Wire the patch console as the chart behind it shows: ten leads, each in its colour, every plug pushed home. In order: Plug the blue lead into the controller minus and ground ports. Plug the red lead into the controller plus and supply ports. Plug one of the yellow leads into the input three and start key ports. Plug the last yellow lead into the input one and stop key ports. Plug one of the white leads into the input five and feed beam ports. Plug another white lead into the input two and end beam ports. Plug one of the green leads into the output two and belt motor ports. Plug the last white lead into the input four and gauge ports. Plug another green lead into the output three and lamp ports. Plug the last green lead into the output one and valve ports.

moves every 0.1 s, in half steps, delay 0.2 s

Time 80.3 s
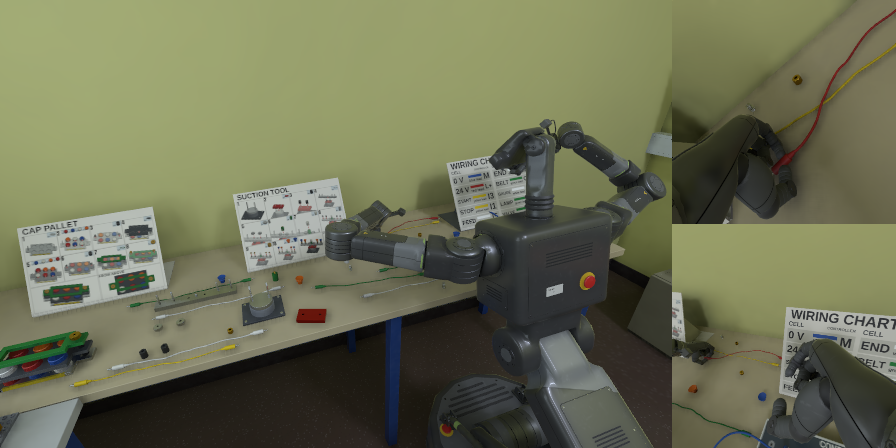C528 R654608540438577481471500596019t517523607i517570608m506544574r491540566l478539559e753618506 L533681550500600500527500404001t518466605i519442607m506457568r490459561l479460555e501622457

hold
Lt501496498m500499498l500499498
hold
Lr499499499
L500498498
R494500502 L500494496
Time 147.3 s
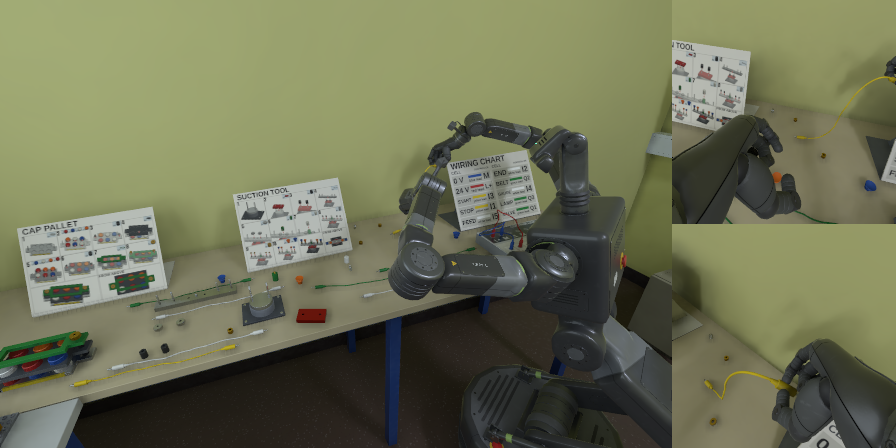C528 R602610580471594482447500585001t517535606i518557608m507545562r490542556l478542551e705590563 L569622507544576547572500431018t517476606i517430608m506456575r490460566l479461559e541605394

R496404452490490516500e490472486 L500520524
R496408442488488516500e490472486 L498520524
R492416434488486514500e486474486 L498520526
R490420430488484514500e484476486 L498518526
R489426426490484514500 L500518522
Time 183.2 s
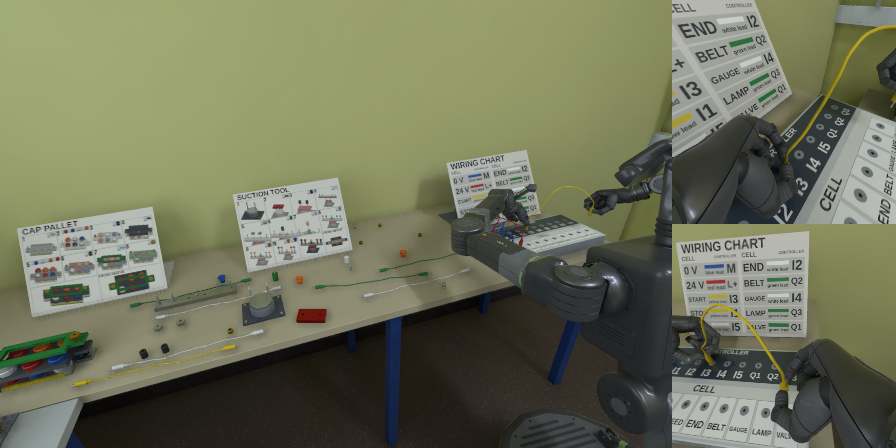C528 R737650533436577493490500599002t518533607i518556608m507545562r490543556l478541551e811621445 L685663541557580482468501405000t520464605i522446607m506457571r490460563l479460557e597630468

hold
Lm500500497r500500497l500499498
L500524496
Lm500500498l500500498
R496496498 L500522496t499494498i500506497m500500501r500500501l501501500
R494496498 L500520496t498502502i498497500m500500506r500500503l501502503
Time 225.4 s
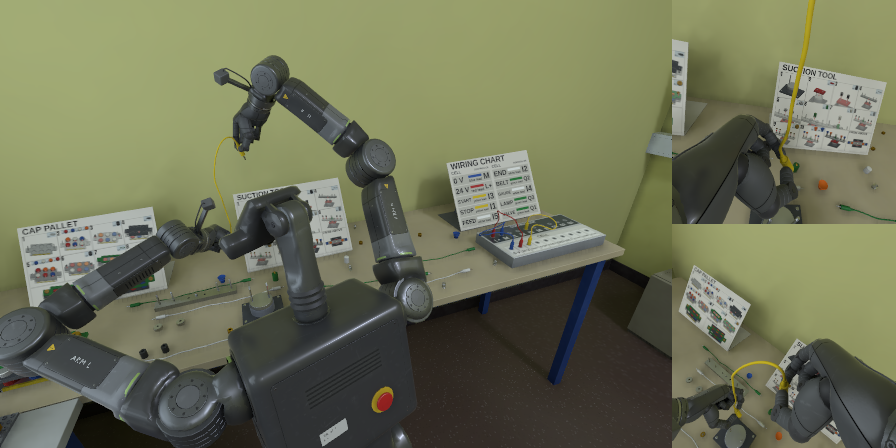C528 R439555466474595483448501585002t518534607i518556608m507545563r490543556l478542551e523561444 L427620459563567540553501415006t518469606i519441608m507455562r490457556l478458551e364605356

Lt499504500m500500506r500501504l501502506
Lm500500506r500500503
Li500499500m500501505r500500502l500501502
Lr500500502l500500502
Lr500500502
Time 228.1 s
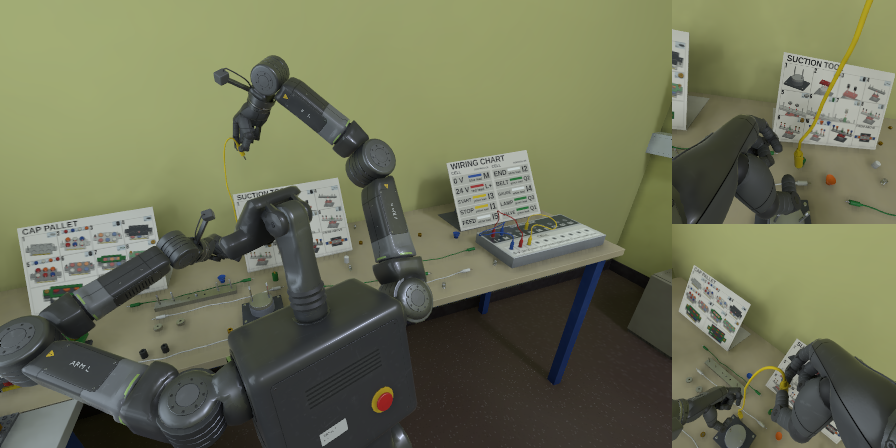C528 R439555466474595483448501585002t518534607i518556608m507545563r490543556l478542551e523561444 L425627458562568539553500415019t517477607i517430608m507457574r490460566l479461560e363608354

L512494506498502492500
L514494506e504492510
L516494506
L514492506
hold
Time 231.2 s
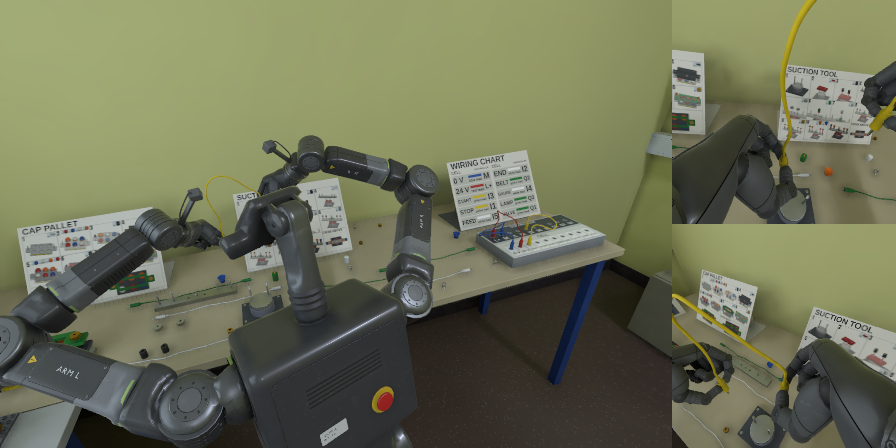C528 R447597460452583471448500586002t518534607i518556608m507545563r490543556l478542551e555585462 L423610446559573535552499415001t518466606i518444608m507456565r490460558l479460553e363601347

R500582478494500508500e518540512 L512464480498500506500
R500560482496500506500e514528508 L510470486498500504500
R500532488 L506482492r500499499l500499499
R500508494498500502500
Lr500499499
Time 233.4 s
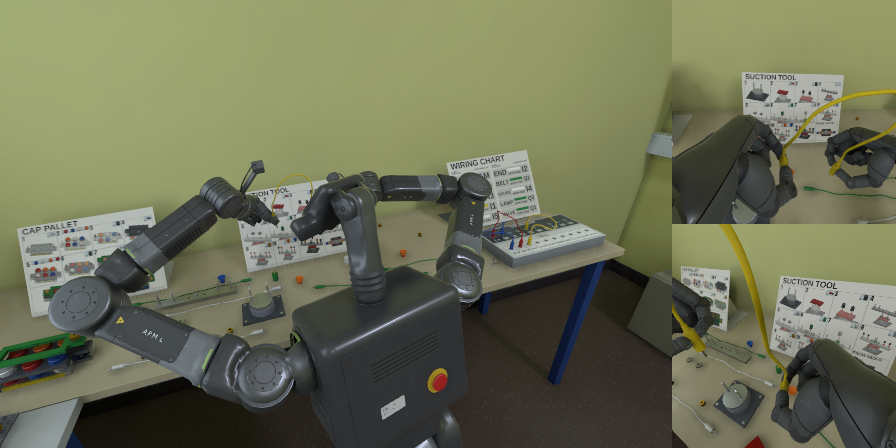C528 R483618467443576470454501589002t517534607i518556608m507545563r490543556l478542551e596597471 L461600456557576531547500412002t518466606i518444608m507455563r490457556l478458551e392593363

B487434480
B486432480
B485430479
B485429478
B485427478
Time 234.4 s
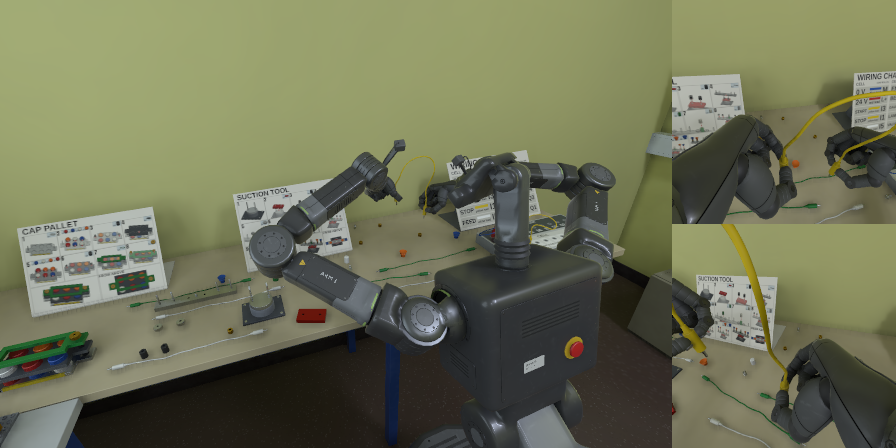C528 R572618490439576479468501595002t517534607i518556608m507545563r490543556l478542551e683596476 L549600482561576521533500406002t517466607i518444608m507455563r490457556l478458551e466593400

B486434481
B487437482
B488442483
B489446483
B490451485
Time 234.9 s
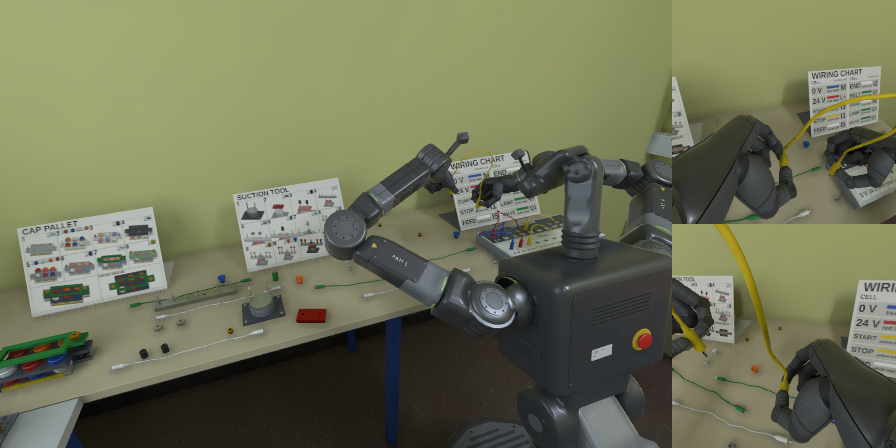C528 R616618496437576483475500597002t517534607i518556608m507545563r490543556l478542551e726596474 L593600489562576517526501403002t517466607i518444608m507455563r490457556l478458551e504593414

B492456487
B493462489
B493467490
B494473492
Li502507496 B496479494
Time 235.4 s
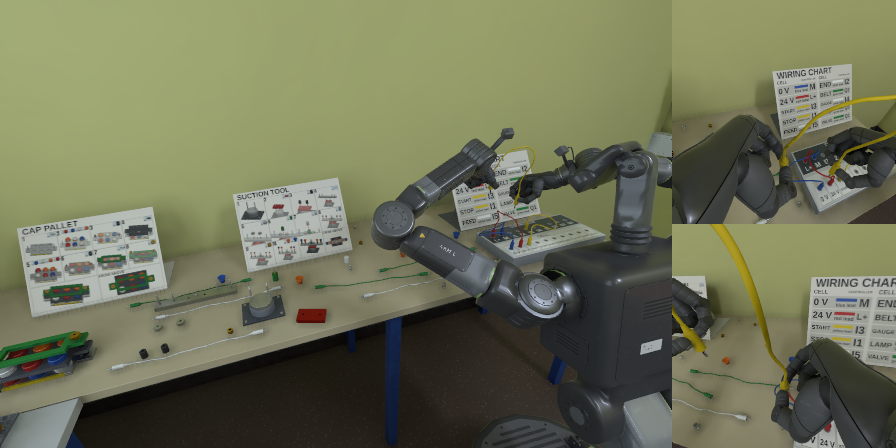C528 R647618498436576486480501598002t517534607i518556608m507545563r490543556l478542551e757596471 L622600493563576514521500402002t517466607i518444608m507455563r490457556l478458551e532593422

B498486496
B499492497
hold
hold
hold
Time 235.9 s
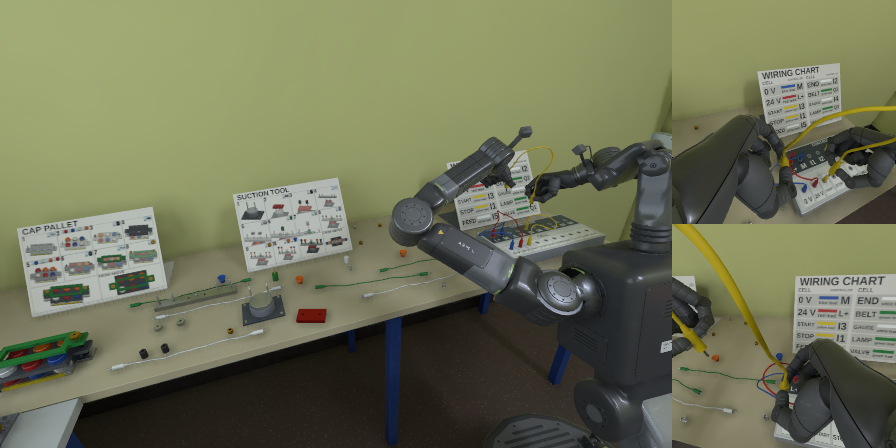C528 R657618499436576488482501598002t517534607i518556608m507545563r490543556l478542551e769596469 L633600494563576513519500402002t517466607i520444608m507455563r490457556l478458551e543593425

hold
hold
R518500508 L516508518500506502500
R538504516500502500500 L532518538500514504500
R558508526 L548530558500520506500
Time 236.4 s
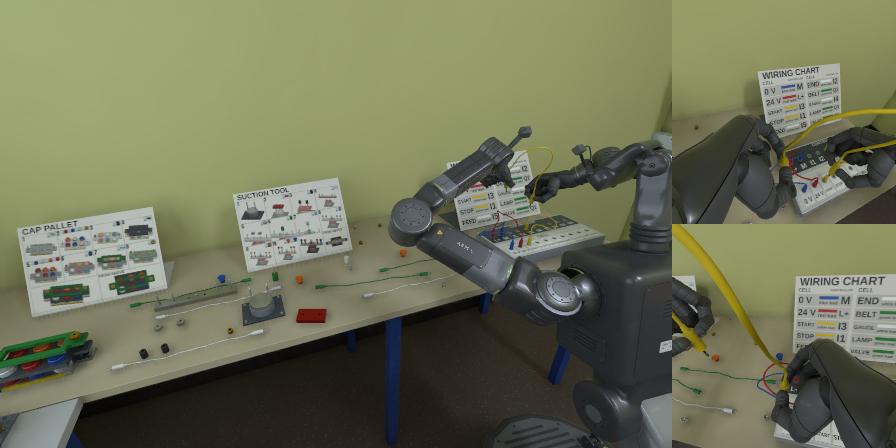C528 R657618498436576488482500598002t517534607i518556608m507545563r490543556l478542551e769596469 L633600494563576513519501402001t517466607i520444608m507455563r490457556l478458551e543593426

R568510532500502500500 L556534570500524508500
R572510533500502500500 L561538574500526508500
R572508533 L561536574502526508500e559512572
R570508532502502498500 L561536574502526508500
R570510532502504498500 L561536574502526508500
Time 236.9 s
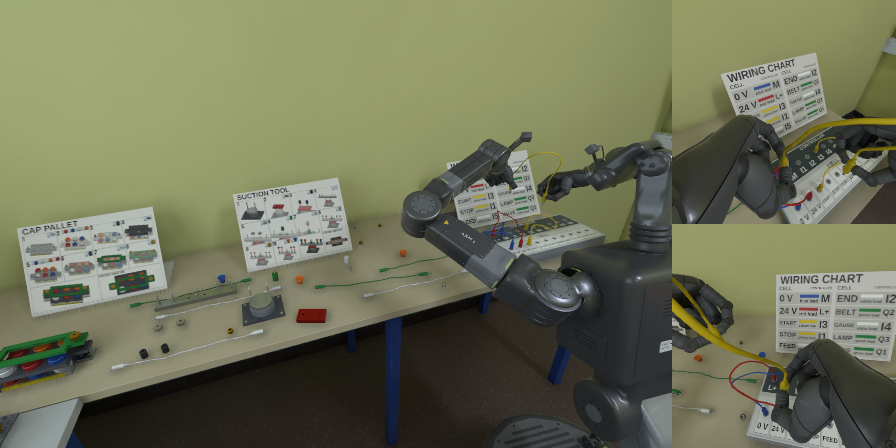C528 R675621507436576489483501599002t517534607i518556608m507545563r490543556l478542551e782606460 L648611513559581498496501400001t517466607i520444608m507455563r490457556l478458551e557597445

R570510534e530520464 L559542572502524508500
R572510535500502500500 L556546570502524506500t501498499i500506496
R570508534500502500500 L548556560502520506500
R568508532500504500500 L536566546502516504500
R568508532 L522574530500510502500
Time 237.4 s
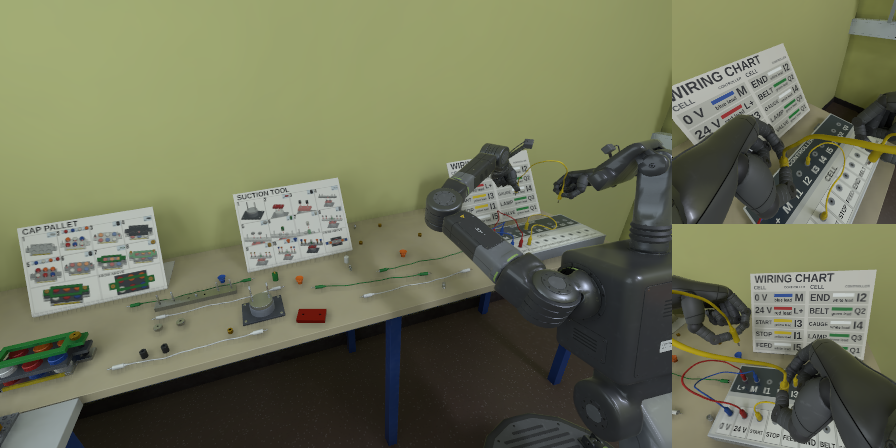C528 R695624517436576491486500599002t517534607i518556608m507545563r490543556l478542551e789612451 L663623531551585486473500404002t518467607i519444608m507455563r490457556l478458551e577604461

R568510532500502498500 L512576516500504500500e516538514
R566516532500502498500 L504578506502502500500e500534506
R562524530 L500578500
R550544524500502500500 L498578498
R536558518 L500570498t500498499i501504498r500500501
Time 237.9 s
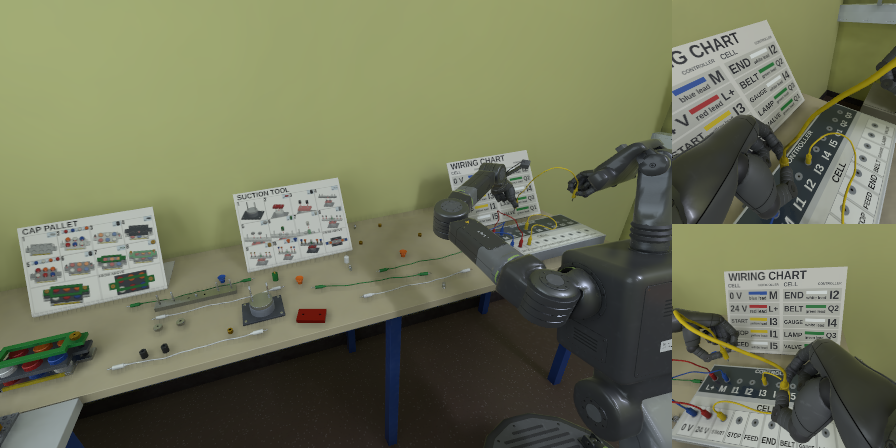C528 R711627524436577492488500599002t517534607i518556608m507545563r490543556l478542551e792616446 L667642535549586483468500405002t518467607i519444608m507455563r490457556l478458551e581613464

R518572508 L498558498t499499499i500503498m500500502r500500502l501500502
R506576500 L498542498m500500503r500501503l501501502
R498564496 L498530498m500501504r500501503l501501503
R498550496502502500500 L498522496t500499499
R498526498 L498512498
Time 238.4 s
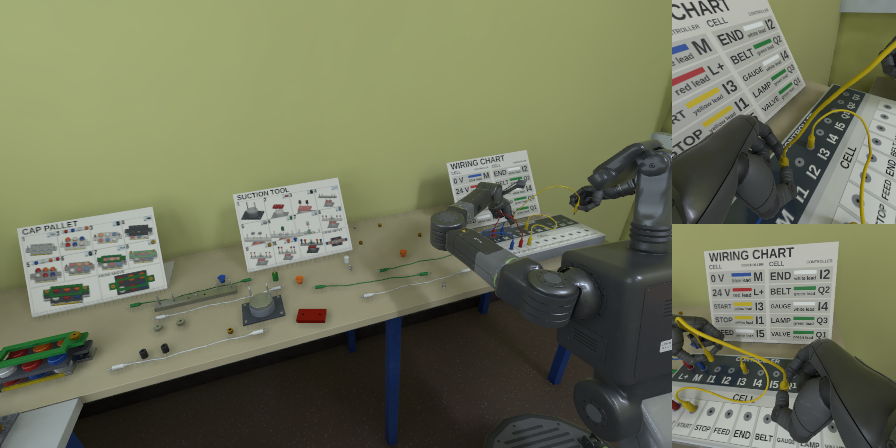C528 R718645528436577492488501599002t517534607i518556608m507545563r490543556l478542551e794620442 L667658536549586484468500405002t518467607i519444608m507456565r490458558l479459553e579622464

hold
R500496498
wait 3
R496496498 L498496496
L496496496
R496496498
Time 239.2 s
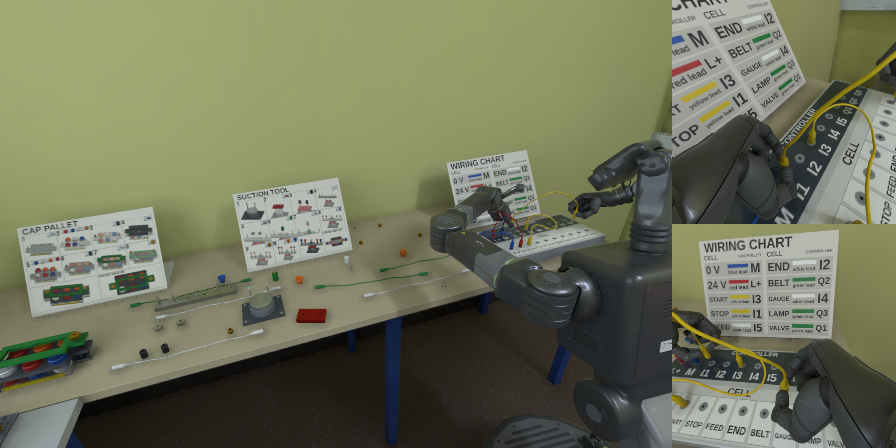C528 R718650528436577493489500599002t517534607i518556608m507545563r490543556l478542551e795622441 L667661536549586484468500405002t518467607i519444608m507457567r490459560l479460554e579624464

hold
hold
hold
L498504496502500498500i501504498
L498508496506500498500
L498510496
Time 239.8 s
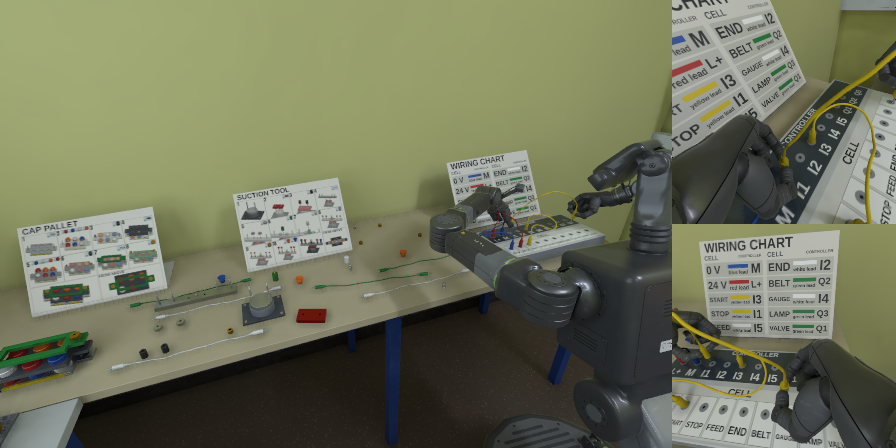C528 R718650528436577493489500599002t517534607i518556608m507545563r490543556l478542551e795622441 L667661535550585484468501405002t518467607i519444608m507457567r490459560l479460554e579625464

L500506498t500497498l500500499
L498504498
L498504498e502498500
L498504498
L500502498
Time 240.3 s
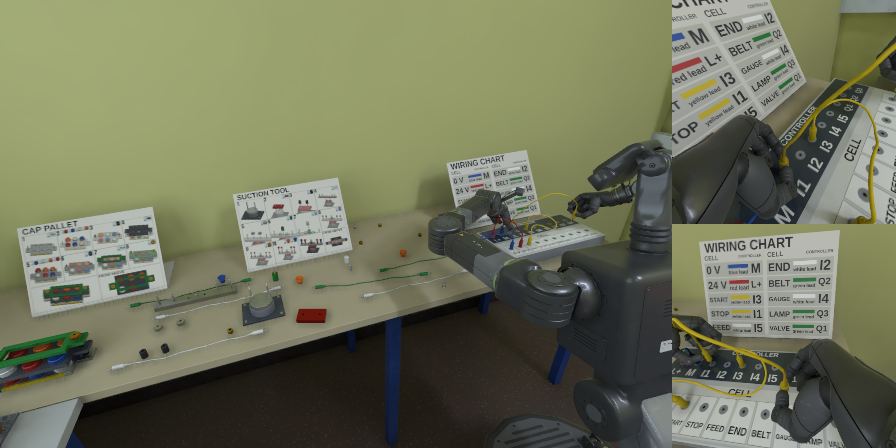C528 R718650528436577493489500599002t517534607i518556608m507545563r490543556l478542551e795622441 L667663535550586486468503405001t518467607i519444608m507456567r490459560l478460553e578626464

hold
hold
hold
L498500498t500495497i501507497m500499498r500499499
L498502498t500493496i501508496r500499498l500499499
L498504498t500492496i501509495m500500497r500499497l500499498
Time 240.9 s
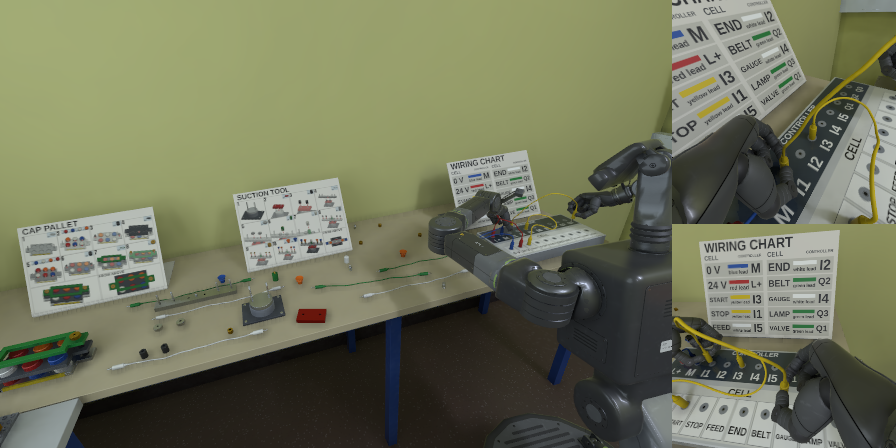C528 R718650528436577493489500599002t517534607i518556608m507545563r490543556l478542551e795622441 L667664535550586486468503405001t518466606i519444608m507456567r490458559l479460553e578626464

L498504498t500491495i502510494m500499498
L498506498t500490495i502511494m500499498
L498508498
hold
L500510498
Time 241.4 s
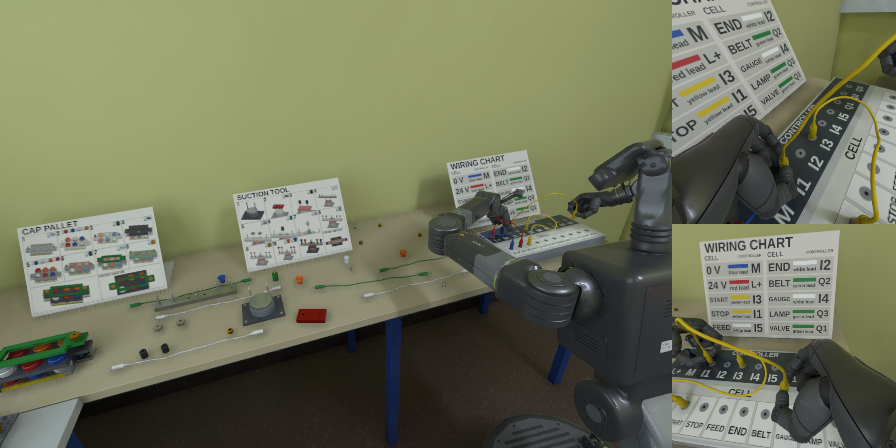C528 R718650528436577493489500599002t517534607i518556608m507545563r490543556l478542551e795622441 L667664535550585486468503405002t518466606i518444608m507455563r490457557l478459551e578626464

hold
L500508498
L498506496
hold
hold
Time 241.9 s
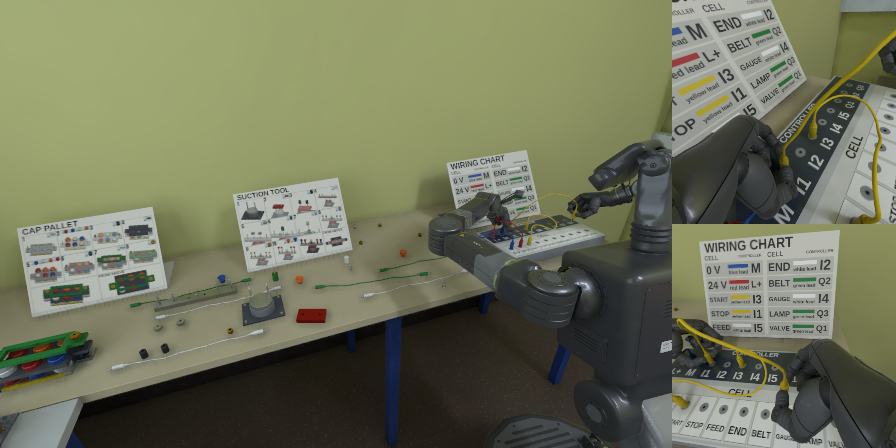C528 R718650528436577493489500599002t517534607i518556608m507545563r490543556l478542551e795622441 L667665535550586486468503405002t518466606i519444608m507455563r490458557l478459551e578626464

hold
L498502498
L498498498498500498500t500493496i501507496m500501502r500500501l500500501
L498490498494500490500t500498498i500499498m500502507r500501504l501503503
L498482496490500484500t499502500i499494499m499501507r500501506l501502505
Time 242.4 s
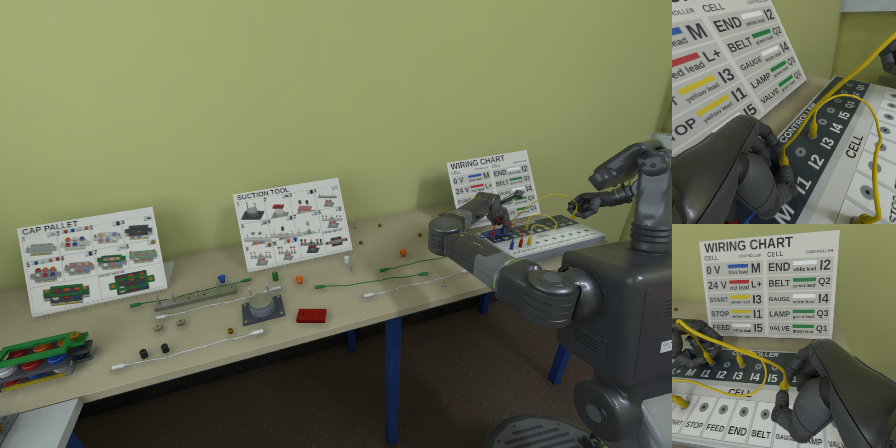C528 R718650528436577493489500599002t517534607i518556608m507545563r490543556l478542551e795622441 L667665535550585486468503405002t518466607i518444608m507455563r490458557l478459551e578627464

L498474496t499503501i499493500r500501504l500501504
L498474496498500496500t499504501m500500502l500500503
L500484496t500502500m500500502r500500502
Lt500500499i500500499m500500502l500500502
Li500501500m500500502r500500502
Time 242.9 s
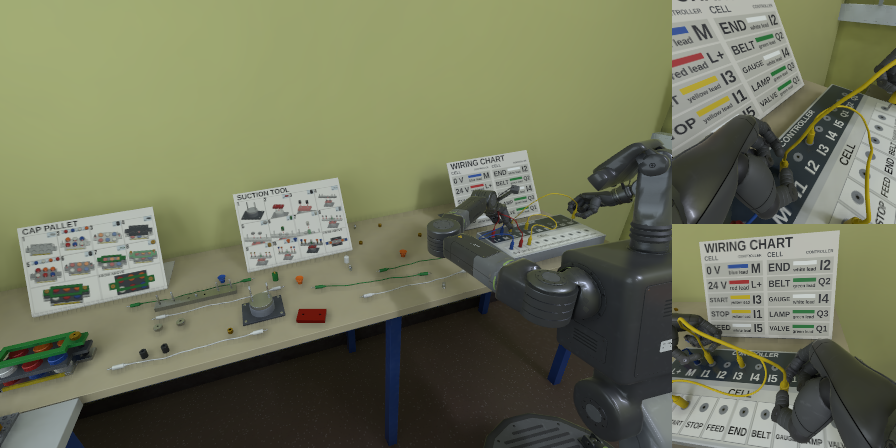C528 R718650528436577493489500599002t517534607i518556608m507545563r490543556l478542551e795622441 L667661535556581482468500405008t517469607i518437608m506456570r490459562l478461557e577628463

Lt500499500m500500502r500500502l500500502
Lt500497500i500502500m500500502r500501502
L498496498500500498500t500495500i500505500m500500502l501500501
hold
Li500505500
L498500498i501505500
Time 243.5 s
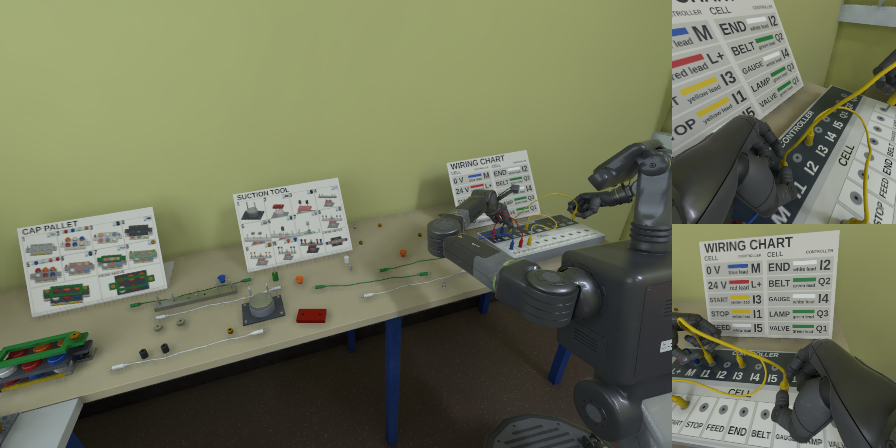C528 R718650528436577493489500599002t517534607i518556608m507545563r490543556l478542551e795622441 L667661535556580482468500405002t517466606i518440608m506457574r490460566l479461559e577628463

L498502498t500499500i501505500
L498506498t500503500i501505499
L498510498t500499499i500503498m500500499
L498514496t500497498m500500497r500500498l500500498
L500516496r500500497
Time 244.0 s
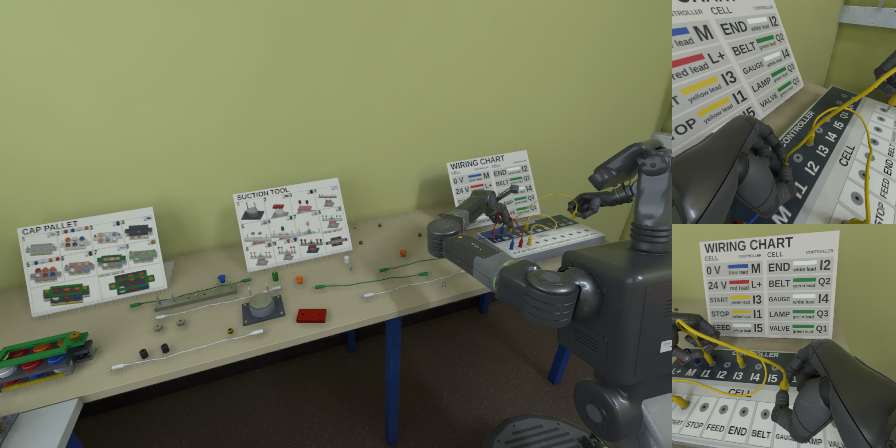C528 R718650528436577493489500599002t517534607i518556608m507545563r490543556l478542551e795622441 L667661535557580482469501405000t518466606i519446608m506457574r490460566l479461559e577628463

L500520498m500500497l500500497
L500522498i500503499m500500498r500499498
L500526496
L500528496t499496500i501505499m500500498r499499498l500499498
L500522496
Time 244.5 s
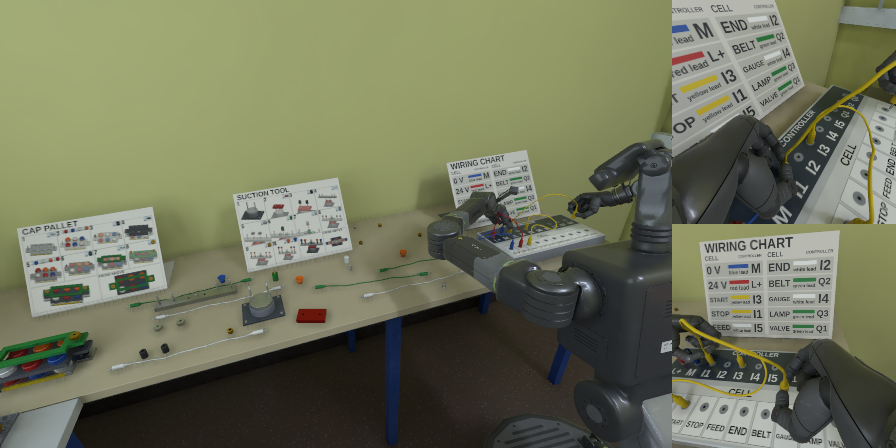C528 R718650528436577493489500599002t517534607i518556608m507545563r490543556l478542551e795622441 L667663535557580482469501405000t519464605i519445606m506456570r490459562l479461556e577630463

Lt499495499i501506498m500500497r500500497l500499498
hold
L500522496t499493498i501507497m500500497r500499498l500499498
hold
Lr500499499
R496496498 L500518496t498496499i500503499m500500501r500500501l501501501
R494496498 L500514496t498502501i499495500m500500506r500502504l501502503
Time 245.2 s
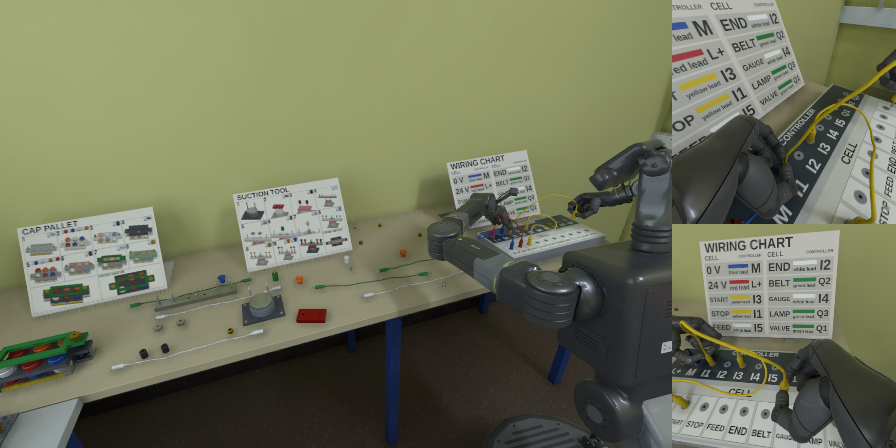C528 R718650528436577493489500599002t517534607i518556608m507545563r490543556l478542551e795622441 L667663535557580482469501405000t520465605i519446606m507456566r490458559l478459553e577630463

R492498496 L500510496t498507502i498490502r500500504l501503504
R490498496 L498504496t498508503i498489502m500502504r500499504l500501505
R490496496 L498496496t497509504i498491502m500501503r500499503l500500504e500492500
R490494494 L496490496t497507503i500497500m500500502e498488500
R490494492 L490478500t498504501m500499503r500501501
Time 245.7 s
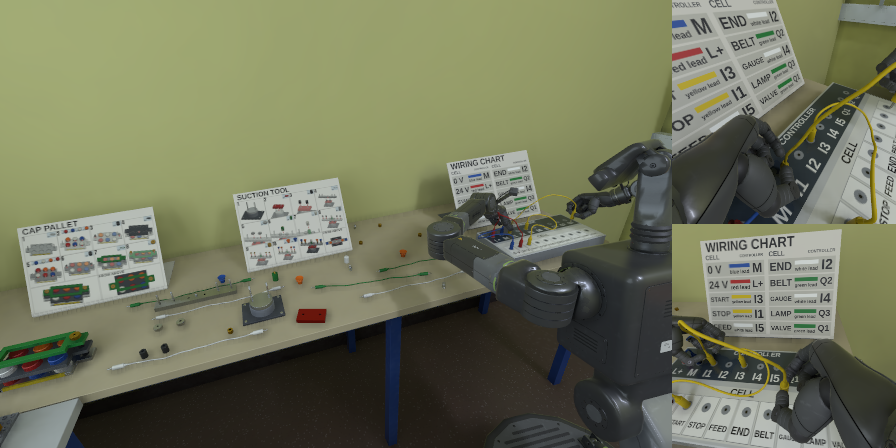C528 R716650527436576493489500599002t517534607i518556608m507545563r490543556l478542551e795622442 L667664535556580481469500405008t519470606i518436608m507458571r490458563l479461558e577630463

R486498492 L480474502t499501500r500501501
R470496488500500498500 L470460506t501498499
R450498480502500494500e492486520 L464448508r500501501
R430496472504500492500 L464428508
R420494469504500492500 L468414506
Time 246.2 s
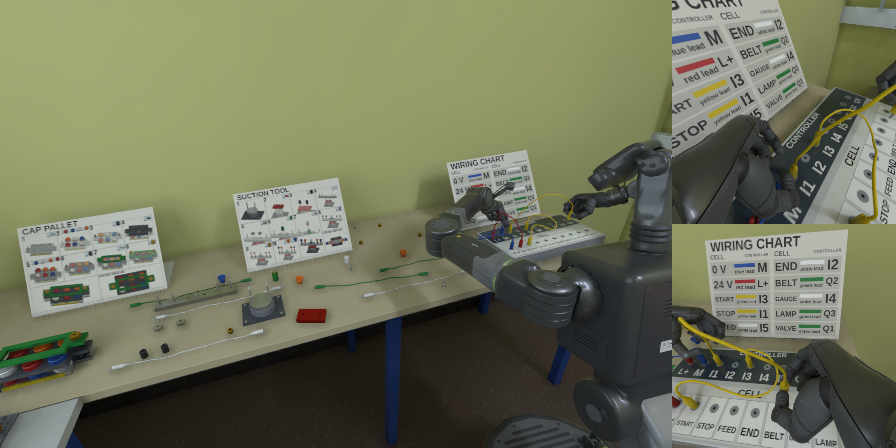C528 R710650525437578493489500599002t517534607i518556608m507545563r490543556l478542551e794620444 L661655537557580482469501405012t517473607i518434608m507457575r490459565l479461559e575625463

R414496467502500492500 L480398502t500499500e506450500
R416498469504500490500 L490396492500498500500e506444498
R418502469504500490500 L490400470500490498500e482444484
R424510469504500492500 L480416444500482496500e452450466
R446520478 L469444418500472496500e426454445
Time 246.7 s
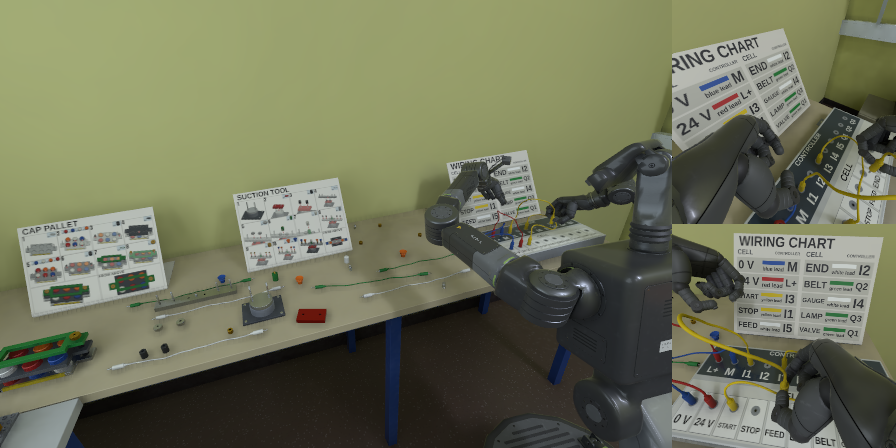C528 R691650519443582496489497599002t517534607i518556608m507545563r490543556l478542551e789617452 L657633537557580483470501405011t517472606i518434608m507457575r490460566l479461559e575616462

R472526488502500498500 L465468400500466494500e416462431
R492532494500500498500 L465486390498464494500e419468425
R498534496t500505498i501493497 L465492394498466494500e433470426
R500530498 L469492410498470494500
R500522498 L478496430498476496500
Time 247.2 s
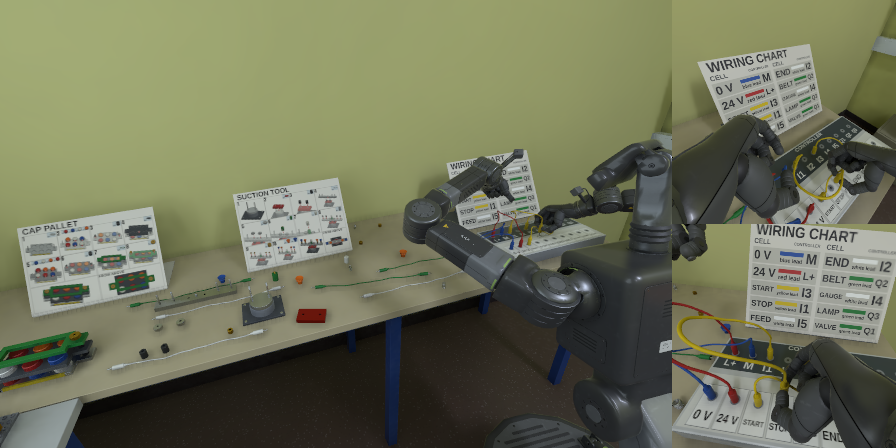C528 R681657515446584497489497599002t517534607i518556609m507545563r490543556l478542551e783616461 L648622512564577502501502400011t517472606i518434608m507457575r490460566l479461559e553602443

R500512500 L488498460498488498500
L496498486498496500500
L500500498
hold
hold
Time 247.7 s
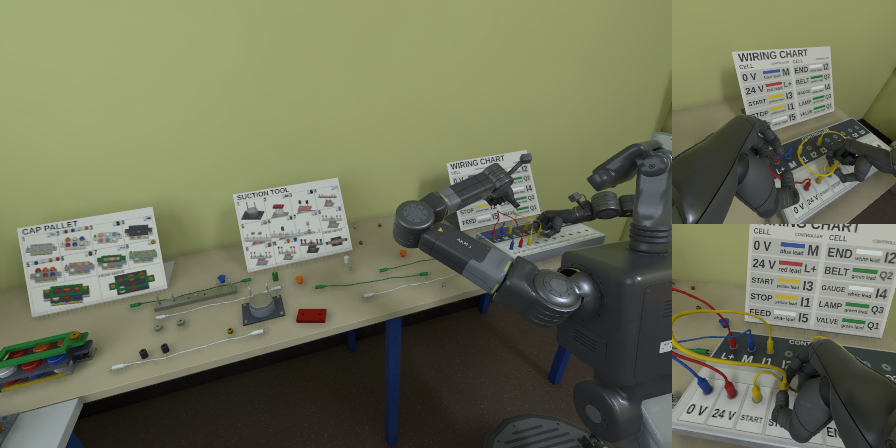C528 R681661515446584497489497599002t517534607i518556609m507545563r490543556l478542551e783618461 L645621503565576508512500401011t517472606i518434608m507457575r490460566l479461559e548600437

hold
R500500496t501507496i502491495
R500502494502500500500t501508496
R500504494
R500506496
R498506498
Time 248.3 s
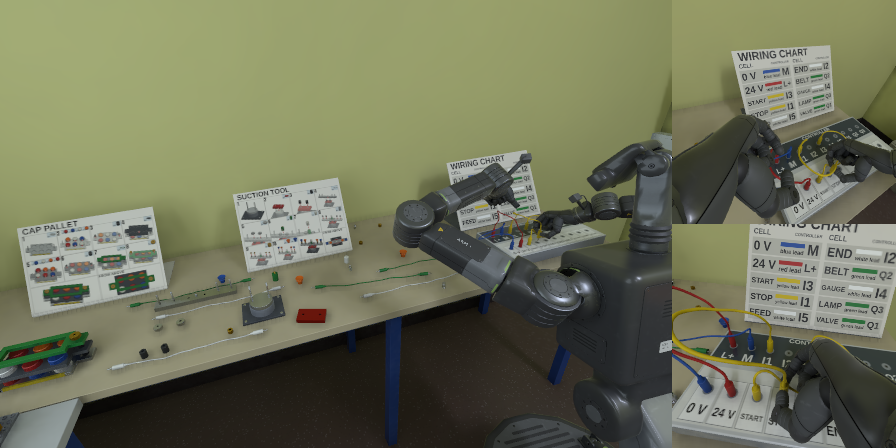C528 R681661515446584497489496599002t517534607i519556609m507545563r490543556l478542551e783618461 L645622503565576508512500401011t517472606i518434608m507457575r490460566l479461559e548600437

R498504498
R498504498
R500504498
hold
hold
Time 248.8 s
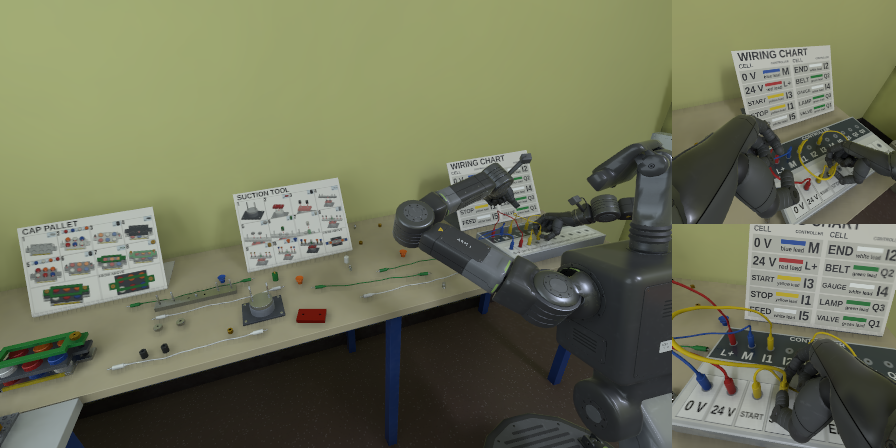C528 R681663515446584497489496599002t517534607i519556609m507545563r490543556l478542551e783619461 L645622503565576508512500401011t517472606i518434608m507457575r490460566l479461559e548600437

hold
hold
hold
R500500498
hold
hold
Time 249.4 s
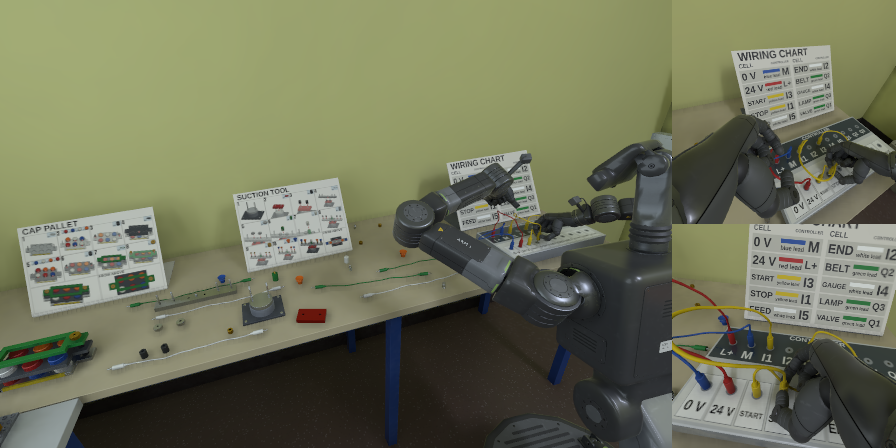C528 R681663515446584497489496599002t517534607i519556609m507545563r490543556l478542551e783619461 L645622503565576508512500401011t517472606i518434608m507457575r490460566l479461559e548600437

hold
Rt501510495i501489494
R500502498t501511494i502488493
hold
R500504496
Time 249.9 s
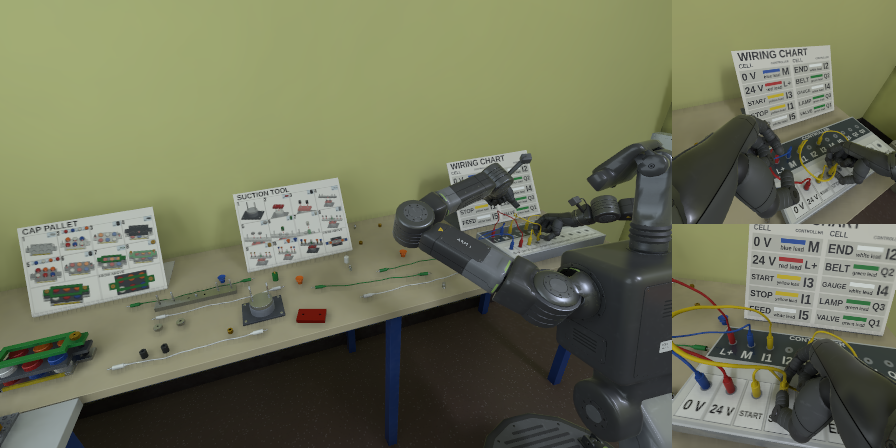C528 R682664515446584497489496599002t517534607i518556609m507545563r490543556l478542551e783619461 L645622503565576508512500401011t517472606i518434608m507457575r490460566l479461559e548600437

R498506496
R498506498
R500508498
R500508496
R500508496
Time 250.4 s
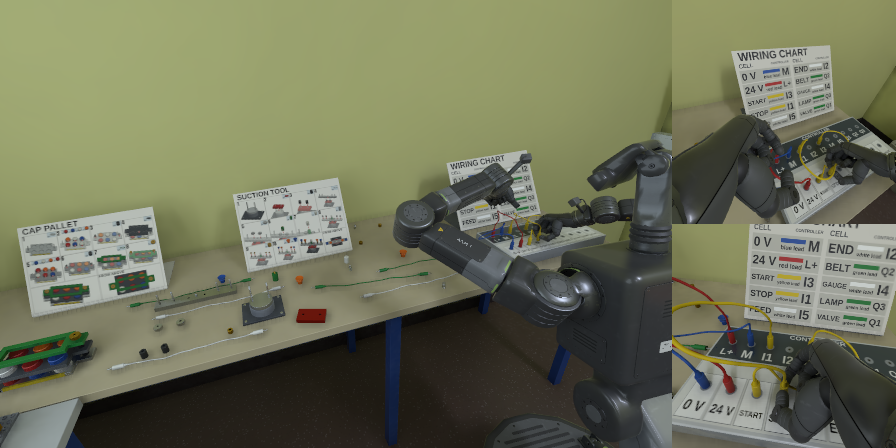C528 R681664515446584498489495599001t517534607i518556609m507545563r490543556l478542551e783619461 L645622503565576508512500401011t517472606i518434608m507457575r490460566l479461559e548600437

R500506498
hold
hold
hold
hold
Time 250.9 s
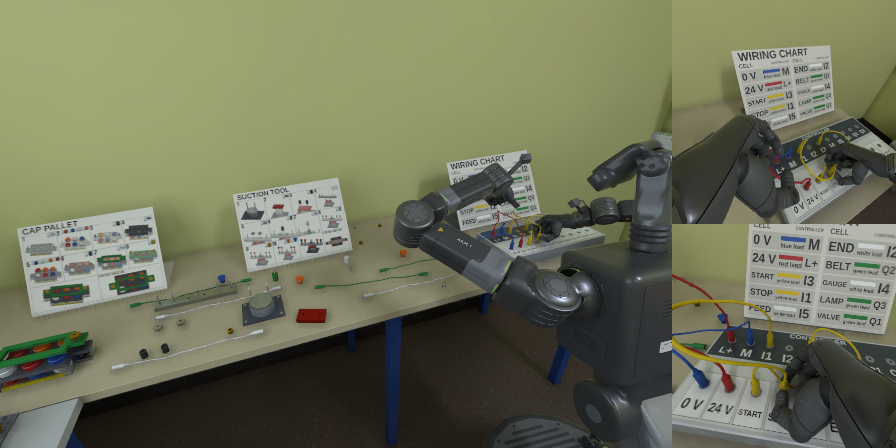C528 R682665515446584498489496599001t518534606i519556609m507545563r490543556l478542551e783620461 L645622503565576508512500401011t517472606i518434608m507457575r490460566l479461559e548600437

R498502496
R498498496498500502500t501508496i502492495m500500502r500499502l500499501
R500490496494500506500t500502498i500500497m500499507r500499504l500499503
R502482498490500510500t500498500i499506499m500499507r500499506l501497506
R502474498t500497501i499507499m500500506r500499505l501498507
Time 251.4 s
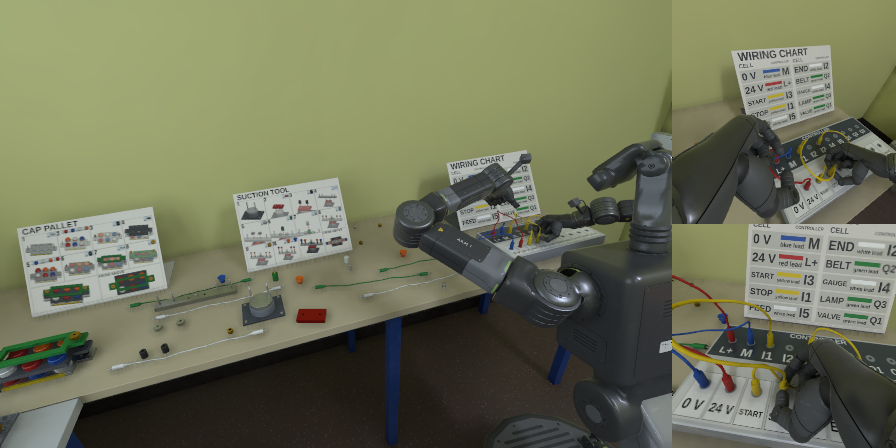C528 R682665515445584497489497599001t518534606i519556609m507545564r490542557l478541551e783620461 L645622503565576508512500401011t517472606i518434608m507457575r490460566l479461559e548600437

R502474496498500504500t500496501i499506500m500500506r500500502
R500484496t500498500i499503500r500500502
Rt500500499i499500500r500500502
Ri500499500l500500501
Rr500500502
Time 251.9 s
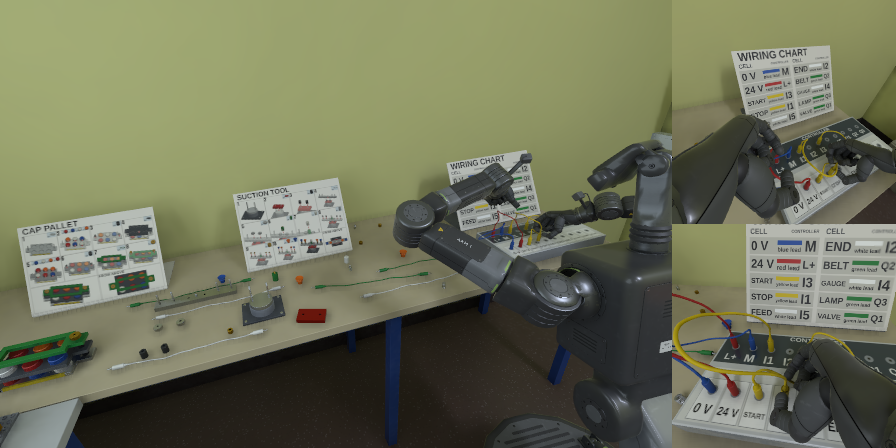C528 R682661514441581493489500599008t517530607i518564608m507543574r490541563l479539559e785619459 L645622503565576508512500401011t517472606i518434608m507457575r490460566l479461559e548600437

Rt500503500i500497500r500499502
R500498500500502500500t500504500i501495500
R502498500i501495500
R502498500t500503500i501495500
R500498500498500498500i500495500
R500502498t500502500i500495500
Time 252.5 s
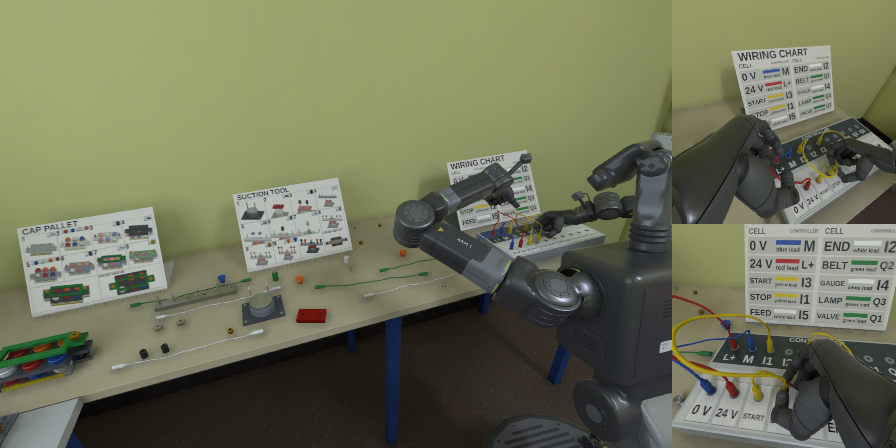C528 R682661515441581494490500599002t517534606i518559608m507543574r490540566l479539560e785619459 L645622503565576508512500401011t517472606i518434608m507457575r490460566l479461559e548600437

R498506498500500500500t500502500i500495499
R500510498t500498500i500499499
R500514498t500503498i501495497m500500499r500500499l500500499
R500516498t501507496i502492495m500500497r500500497l501500497
R498520496t500510496i502490495
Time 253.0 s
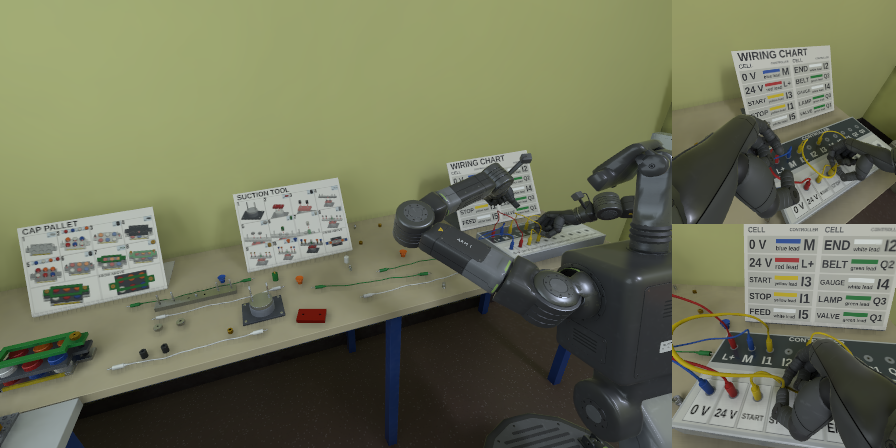C528 R682661515442581493489500599000t518536606i519554608m507544574r490540566l479539560e784619459 L645622503565576508512500401011t517472606i518434608m507457575r490460566l479461559e548600437

R498522496m500500497r500500497
R500524496m500500497r500500497l501500497
R500522498m500500497
R500522496m500500497r500500497
Rm500500497r500500497l500500498
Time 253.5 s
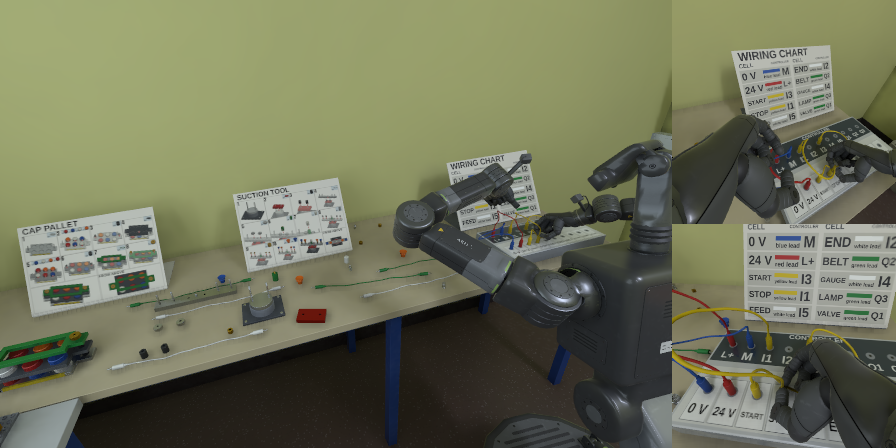C528 R682663515441581494489500599000t519535605i520554607m507544570r490540562l479539556e784620459 L645622503565576508512500401011t517472606i518434608m507457575r490460566l479461559e548600437

R500522496
Rm500500497r499501498l500501498
hold
Rm500500498l500501499
R500518496t499506498i500495497m500500501r500500501l500500501 L498494498
R500516496t498498502i499505500m500500506r500500504 L494488496
